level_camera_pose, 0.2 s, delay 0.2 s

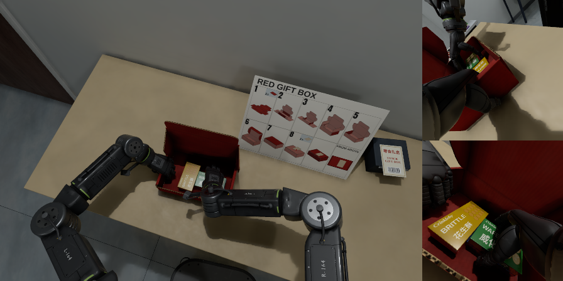R -18 1002 268, -20 98 6, 22 -1 98, 68, tips 13 -1 104, 18 79 105, 3 79 105, -11 80 102, -23 79 90. L -170 1013 296, 0 100 0, -95 0 31, 3, tips 13 -32 104, 19 -48 104, 3 -48 103, -12 -49 104, -23 -48 91. Base. Camera 1027, 0 92 39, 100 0 0
R495750317480598506522499598068t500500500i500500500m500500500r500500500l500500500 L458753324500600500405500531003t500500500i500500500m500500500r500500500l500500500 B500500500

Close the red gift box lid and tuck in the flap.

R495742317480598506522499598068t500499500l500502499 L458754324500600500405500531000t501471485i498521489m500507497r501501500
